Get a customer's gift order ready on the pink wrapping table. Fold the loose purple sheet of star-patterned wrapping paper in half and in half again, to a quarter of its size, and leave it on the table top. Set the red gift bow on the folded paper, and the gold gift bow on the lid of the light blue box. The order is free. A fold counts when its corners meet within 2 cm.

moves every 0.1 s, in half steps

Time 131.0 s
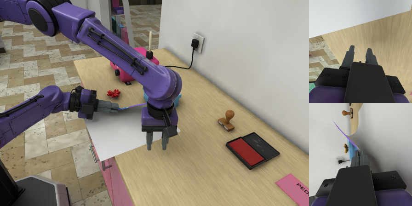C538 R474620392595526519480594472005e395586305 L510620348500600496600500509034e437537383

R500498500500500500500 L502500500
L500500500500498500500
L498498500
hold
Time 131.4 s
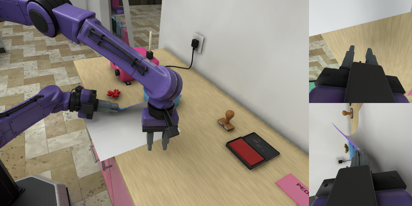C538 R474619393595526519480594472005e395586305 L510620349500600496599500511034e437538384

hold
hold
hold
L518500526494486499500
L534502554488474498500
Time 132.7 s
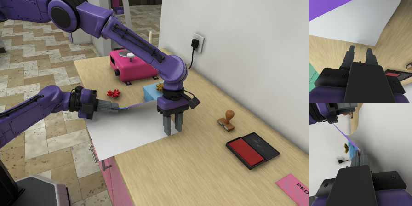C538 R474619393595526519480594472005e395586305 L525626372510598480587500548034e444540398

L503530504
L500516498
R503496506500494500500 L492508489504510501500
R510492513500488500500 L487504482506520503500
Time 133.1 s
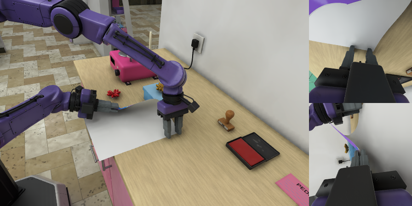C538 R474619393594526520480594472005e395586305 L525630372511597480587500549034e444544399

R516490514500484500500 L480504472509528505500
R520490511502482500500 L479504469509530505500
R519492505502482500500 L477504467508530503500
R520496499502484500500 L475504467508530503500
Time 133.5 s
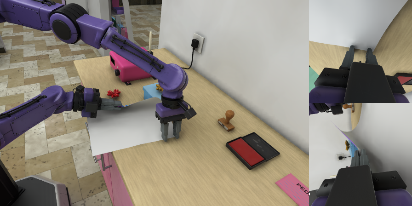C538 R477618395592526528483594470005e396585303 L522630368506599484594500535034e443547397

R521498491502486500500 L476504469508530503500
R520500485502488500500 L476504469508532503500
R521498479504490497500 L476504469508530503500
R518498473504490497500 L476504469508530501500
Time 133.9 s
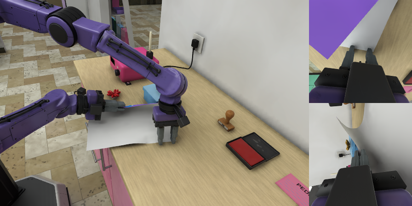C538 R480618393590525535485594470005e397584299 L519630363502599488598500519034e442549394

R518500467506490497500 L476504469508530501500
R517500465504490497500 L476504469508530501500
R517502461506492497500 L476504471506528501500
R516504457506494497500e489508461 L476504469506528501500
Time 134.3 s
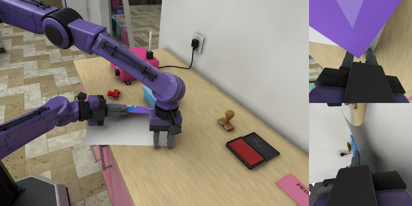C538 R483618388589523540488595472005e397583294 L515630358500600492600500502034e440549390

R514506454506494497500e484510460 L474504471506528501500
R511508450506494497500 L474504471504528499500
R509508446506494497500 L474504471504528499500
R506510445504494499500 L474504473502526500500
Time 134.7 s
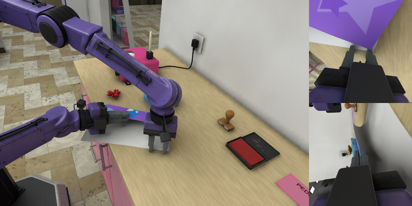C538 R485619380587520544490596475005e395585287 L511631354500600495599500487034e439546387

R502512445 L474504473502526500500
R500514445502496500500 L474504475502526500500
R497516446500496500500 L474504475502526500500
R497518448 L474504475500524500500
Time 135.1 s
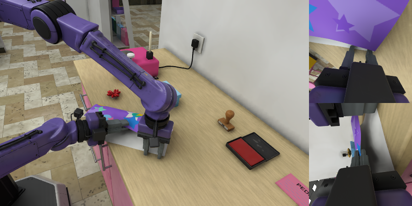C538 R485621371586520546491597476005e392585280 L507631350499600497596500473034e438542384

R497514462500498500500 L483504482500518500500
hold
R499502494 L495504497
hold
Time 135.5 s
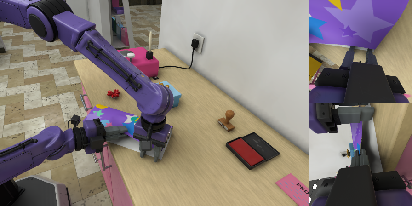C538 R485622367586520547491597476005e390585276 L505631348499600497594500466034e437541383

R500500500
hold
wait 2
R499504492500496500500
R496508484500494500500
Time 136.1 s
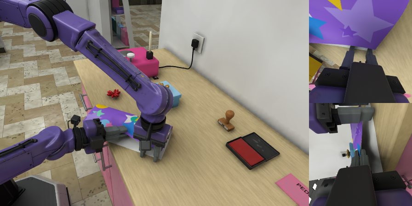C538 R484622367586520547491597476005e390585276 L505631348499600497594500466034e437541383

R495514478500492500500
R493516479500492500500e481512482
R494518483e482514488
R496518488e485514496
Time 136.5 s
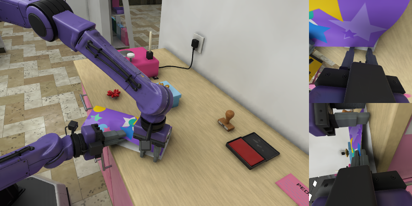C538 R483625363584520551492597475005e388587273 L505631348499600497594500466034e437541383

R497516494e490512501
R500514498e492510503
Re496508503
hold
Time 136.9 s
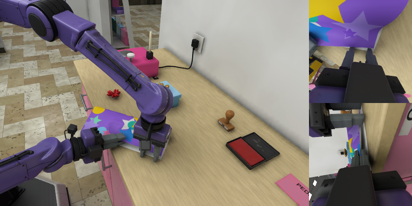C538 R483627362584520551492597475005e386589273 L505631348499600497594500466034e437541383

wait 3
R502502498
R501502496
R501504494
hold
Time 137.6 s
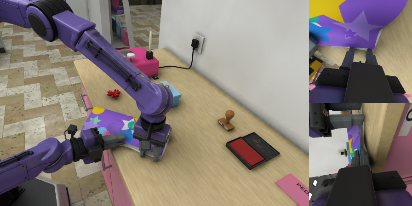C538 R483627362584519551493597475005e386589273 L505631348499600497594500466034e437541383

R500506498
hold
R500500500 L500500500
hold
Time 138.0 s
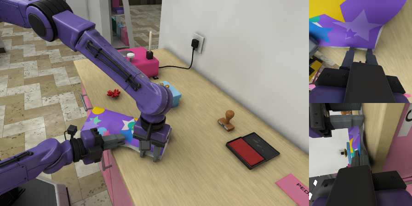C538 R483627362584519551493597476005e386589273 L505631348499600497594500466034e437541383

hold
hold
hold
hold
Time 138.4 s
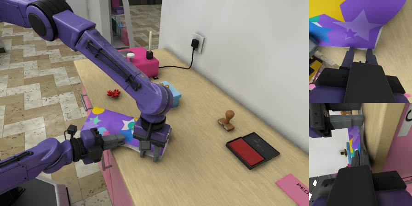C538 R483627362584520551493597475005e386589273 L505631348499600497594500466034e437540382

R502502498
hold
hold
hold
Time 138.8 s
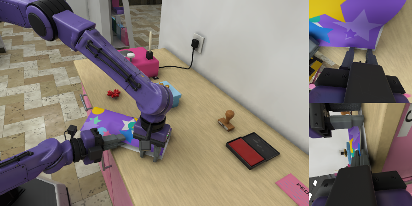C538 R483627362584519551493597475005e386589273 L505631348499600497594500466034e437540383

R500502500
hold
hold
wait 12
R500502502494500503500
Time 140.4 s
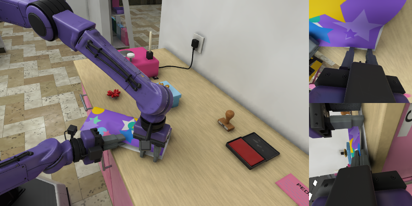C538 R483627362584519551493597475005e386589273 L505631348499600497594500466034e437540383

R500502502488500504500
hold
R500504500492500503500
hold
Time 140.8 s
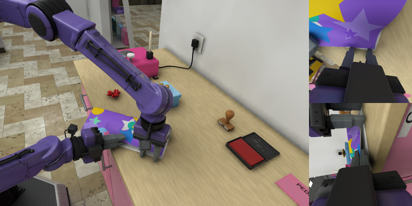C538 R483627362583523550491595471005e389586272 L505631348499600497594500466034e437540383

hold
hold
hold
hold
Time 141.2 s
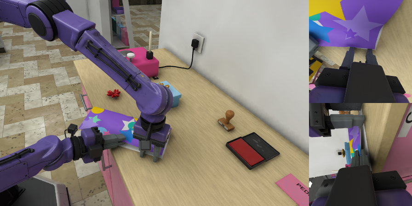C538 R483627362583523550491595471005e389585272 L505631348499600497594500466034e437540383

hold
hold
hold
hold
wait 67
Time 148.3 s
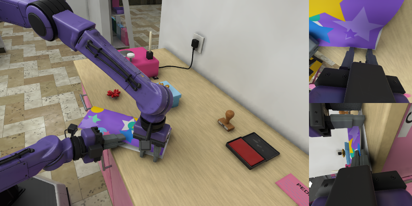C538 R483627362583523550491595471005e389585272 L505631348499600497594500466034e437540383

hold
hold
hold
hold
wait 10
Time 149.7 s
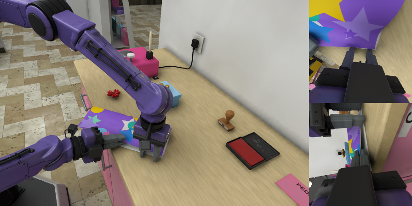C538 R483627362583523550491595471005e389585272 L505631348499600497594500466034e437540383

hold
hold
hold
hold
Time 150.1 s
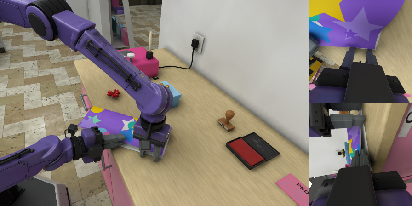C538 R483627362583523550491595471005e389585272 L505631348499600497594500466034e437540383

hold
hold
hold
hold
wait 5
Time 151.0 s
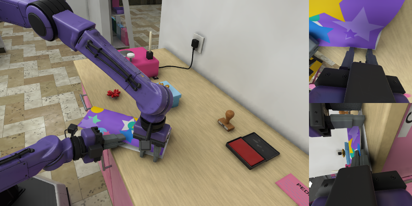C538 R483627362583523550491595471005e389585272 L505631348499600497594500466034e437540383

hold
hold
hold
hold
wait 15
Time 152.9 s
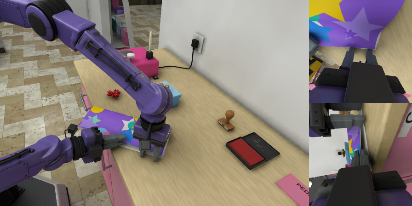C538 R483627362583523550491595471005e389585272 L505631348499600497594500466034e437540383

hold
hold
hold
hold
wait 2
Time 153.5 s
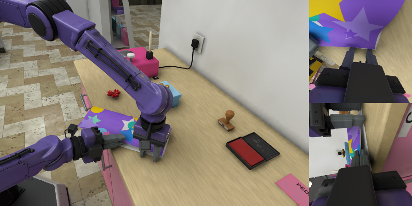C538 R483627362583523550491595471005e389585272 L505631348499600497594500466034e437540383

hold
hold
hold
hold
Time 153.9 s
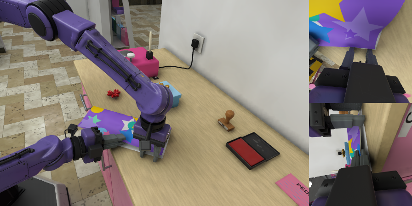C538 R483627362583523550491595471005e389585272 L505631348499600497594500466034e437540383

hold
hold
hold
hold
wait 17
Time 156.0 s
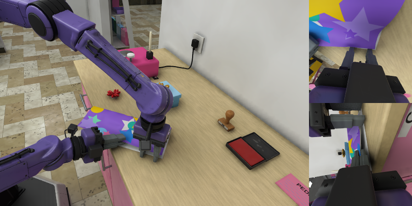C538 R483627362583523550491595471005e389585272 L505631348499600497594500466034e437540383

hold
hold
hold
hold
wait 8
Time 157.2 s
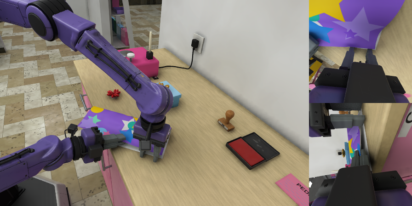C538 R483627362583523550491595471005e389585272 L505631348499600497594500466034e437540383

hold
hold
hold
hold
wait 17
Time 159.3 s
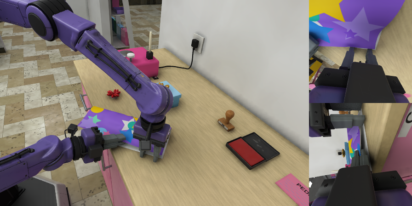C538 R483627362583523550491595471005e389585272 L505631348499600497594500466034e437540383

hold
hold
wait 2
L502500498
L499496494
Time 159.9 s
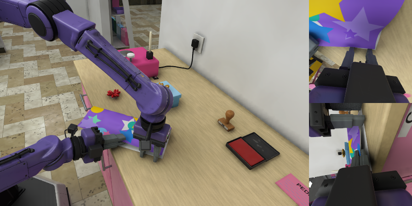C538 R483627362583523550491595471005e389585272 L505630348499600497594500466034e437540383

L498488486
L495472478
L492454475500500500540
L490430485500500500540
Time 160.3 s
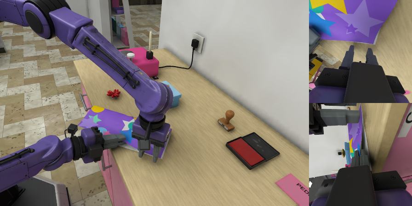C538 R483627362583523550491595471005e389585272 L504626345499600497594500466051e436539381

L488414500502498500540
L482416531502496500528
L476432558
L473452584502496500500
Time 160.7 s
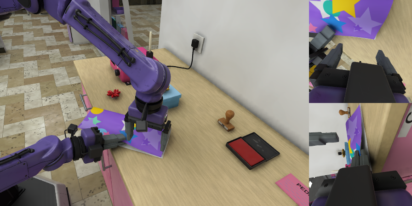C538 R483627362583523550491595471005e389585272 L501613349500600497595499467094e433524381

L471468597502496502500
L470476603502496502500
L470482605502496502500
L466486604502496500500
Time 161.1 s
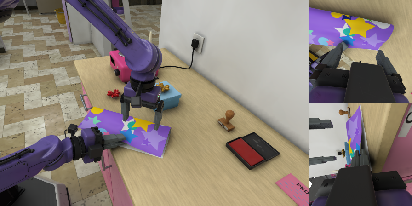C538 R483627362583523550491595471005e389585272 L497609365500600498595499469094e430509386

L460492603504496499500
L451502596
L446508588504496501500
L458510562
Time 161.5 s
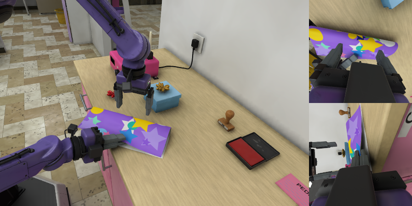C538 R483627362583523550491595471005e389585272 L489609381500600500596500471094e427500392

hold
hold
hold
hold
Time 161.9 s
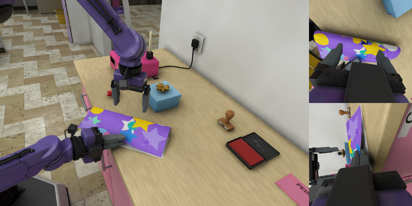C538 R483627362583523550491595471005e389585272 L487610383500600500596500472094e426498393

L500500500
hold
hold
hold
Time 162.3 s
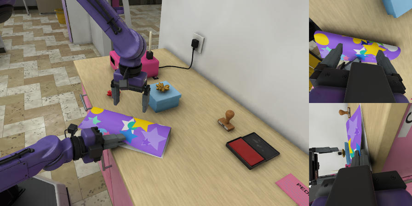C538 R483627362583523550491595471005e389585272 L487610383500600500596500472094e426498393

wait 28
L502534498
L504564497498500500500
L504578499
L505568503
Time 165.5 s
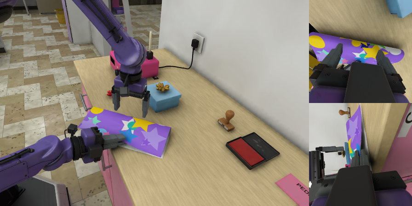C538 R483627362583523550491595471005e389585272 L487617383499600500596500472094e429503393

L503554508
L503546510
L503544510
L503544510
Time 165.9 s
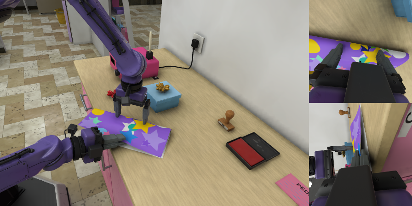C538 R483627362583523550491595470005e389585272 L488625384500600500596500472094e432508393

L503538508
L503528506
L502520502
L500510502
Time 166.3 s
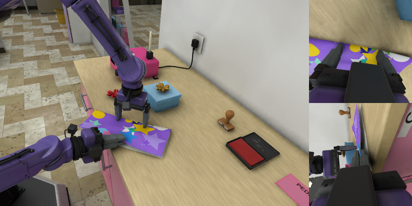C538 R483627362583523550491595471005e389585272 L488630385499600500596500472094e434511393

L500478502
L506446499
L538440485
L576454467
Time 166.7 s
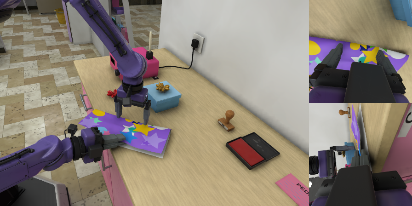C538 R483627362583523550491595470005e389585272 L489625385500600499596500472094e433508394

L607474453
L614490452
L587514470
L549538489
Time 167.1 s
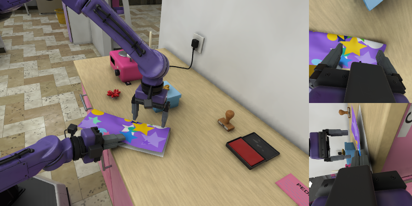C538 R483627362583523550491595471005e389585272 L505622378499600500596501472094e438520393

L519552505
L508552511
L505540509
L503522506
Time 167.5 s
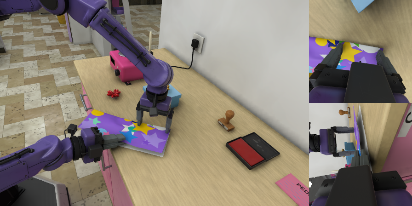C538 R483627362583523550491595470005e389585272 L508629379499600500596500472094e440527394

L502484502
L494448501
L463442509
L424460517
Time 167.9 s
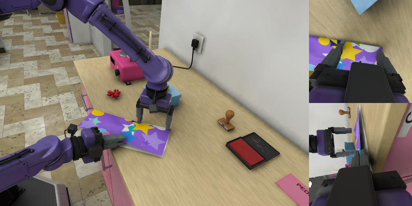C538 R483627362583523550491595471005e389585272 L507625380500600499596500472094e439522394

L392482525
L379492529
L375494531
L373494532
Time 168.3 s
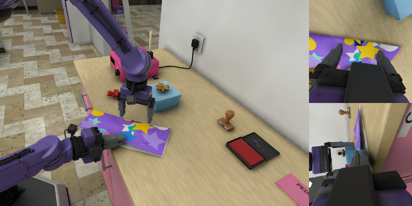C538 R483627362583523550491595471005e389585272 L489622384500600499596499472094e432507393

L373494532
L381498529
L415518526
L454540520
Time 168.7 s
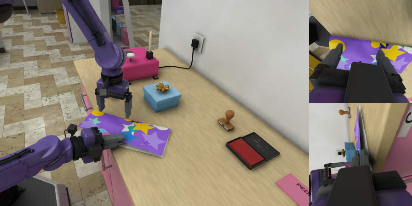C538 R483627362583523550491595470005e389585272 L470622388501600499596499472094e425496394

L486554516
L502554512
L503540508
L503526504
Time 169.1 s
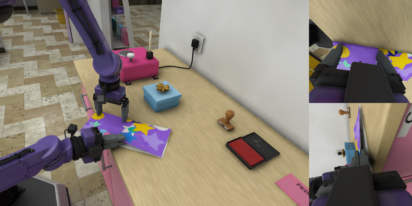C538 R483627362583523550491595471005e389585272 L469629390500600499596500472094e429501395

hold
hold
L501508504
hold
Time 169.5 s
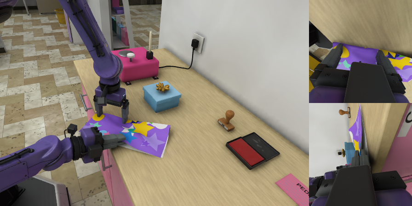C538 R483627362583523550491595471005e389585272 L469631390500600500596500472094e429502395

hold
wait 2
R502500500 L501508504
R502496500498500500515 L501510506
R502490500
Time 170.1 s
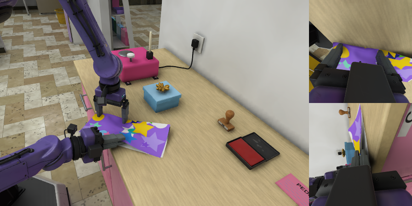C538 R483627362583523550491595470007e389585272 L469631390500600499596500472094e429502395

R502488498
R500498486 L501510504502498500500
R496500474500500502500
R490498455
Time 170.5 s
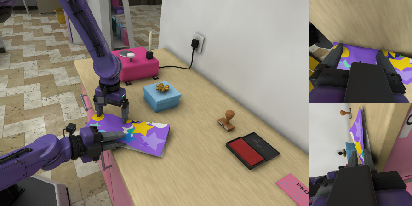C538 R483625360583523550491595470020e389584270 L469631391500600500596500472094e429502395

R481498438502500500525 L501508504500500500500
R468498428508502497500
R457500425517506494500e416540445 L502508500500498500500
R444516415522508495500e392558450 L509508479500486500500
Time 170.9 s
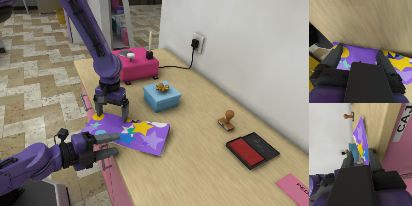C538 R479623352584519551493597475042e382585262 L468631392500600499596500473094e429502395

R440516415525508494500e383560460 L520508453502470500500
R438512418527508492500e388548467 L531508435500458500500
R445512427529508490500e406534475 L539508430500454500500
R450532444525508490500e431522485 L543508433498452500500
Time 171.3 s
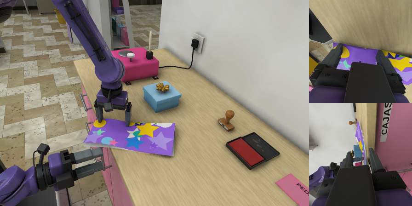C538 R469625338587509549496599490045e364593256 L472631384500600500600500491094e428505388

R458546459521506493500e459514494 L545508435500452500500e500536458
R471544478 L545508433500450500500e504538467
R486528490508502497500 L545508433500450500500e507538477
L543508431498450500500e510538483
